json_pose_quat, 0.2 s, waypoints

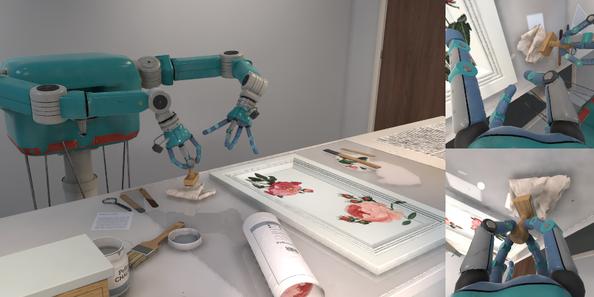R 477 193 104, 17 39 -91, -92 39 0, 20, tips 0 -16 122, 17 0 123, 0 18 122, -18 0 122. L 455 350 128, 10 -54 -84, 50 -70 51, 22, tips 0 18 123, 93 0 112, 0 -18 123, -94 0 110. Camera 1605 -476 566, -78 54 -30, 57 82 1
{"right": {"position": [0.477, 0.193, 0.104], "rotation": [0.181, -0.537, 0.815, 0.120], "gripper": 0.020, "thumb": [0.000, -0.016, 0.122], "index": [0.017, 0.000, 0.123], "middle": [0.000, 0.018, 0.122], "ring": [-0.018, 0.000, 0.122]}, "left": {"position": [0.455, 0.350, 0.128], "rotation": [0.284, 0.922, 0.264, -0.028], "gripper": 0.022, "thumb": [0.000, 0.018, 0.123], "index": [0.093, 0.000, 0.112], "middle": [0.000, -0.018, 0.123], "ring": [-0.094, 0.000, 0.110]}}

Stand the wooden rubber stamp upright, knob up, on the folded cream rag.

{"right": {"position": [0.478, 0.193, 0.102], "gripper": 0.005, "thumb": [0.000, -0.006, 0.117], "index": [0.001, -0.001, 0.115], "middle": [-0.002, 0.002, 0.115], "ring": [0.000, -0.001, 0.113]}, "left": {"thumb": [0.000, 0.017, 0.123], "index": [0.096, 0.000, 0.108], "ring": [-0.097, 0.000, 0.108]}}
